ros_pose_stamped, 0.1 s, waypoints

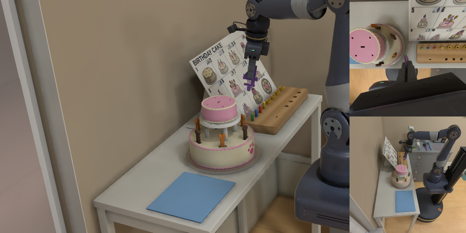R 405 -126 1083, 18 1 -98, 27 -96 4, 4. Base. Camera -323 1450 1740, 50 -76 -41, -85 -51 -11
pose: {position: {x: 0.4051, y: -0.1257, z: 1.0826}, orientation: {x: 0.986, y: 0.138, z: 0.092, w: 0.009}}
gripper: {position: 0.0035}
base: {forward: 0.0000, left: 0.0000, turn_left: 0.000}

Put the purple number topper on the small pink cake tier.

pose: {position: {x: 0.4121, y: -0.0983, z: 1.0926}, orientation: {x: 0.960, y: 0.259, z: 0.101, w: 0.022}}
gripper: {position: 0.0000}
base: {forward: 0.0000, left: -0.0002, turn_left: -0.001}
